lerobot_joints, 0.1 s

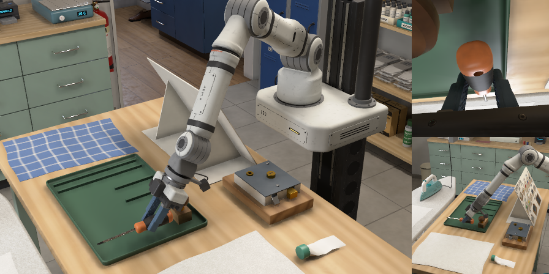R joints -24 54 88 -68 18 91, 739 227 52, 57 -7 -82, 9 100 -2, 32. Torso joints 609. Base. Camera 1240 1314 933, -46 -75 -47, -84 54 -2
{"j1.pos": -23.7, "j2.pos": 53.9, "j3.pos": 88.2, "j4.pos": -68.2, "j5.pos": 18.1, "j6.pos": 91.2, "grip.pos": 29, "t1.pos": 609.3, "forward.pos": 0.0, "left.pos": 0.0, "turn_left.pos": 0.0}

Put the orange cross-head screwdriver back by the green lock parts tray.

{"j1.pos": -23.5, "j2.pos": 56.4, "j3.pos": 87.4, "j4.pos": -72.9, "j5.pos": 16.7, "j6.pos": 97.0, "grip.pos": 1, "t1.pos": 609.5, "forward.pos": 0.0, "left.pos": 0.1, "turn_left.pos": 0.0}
